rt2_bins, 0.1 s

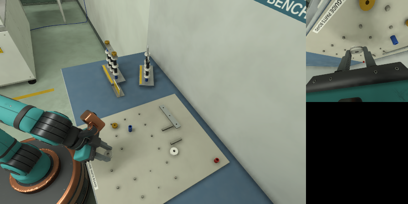R 385 -382 83, 48 -39 -78, 62 79 -1, 35. Base. Camera 304 -654 701, 48 45 -75, 76 -64 10

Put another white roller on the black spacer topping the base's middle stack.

0 142 138 134 128 128 128 198 128 128 128
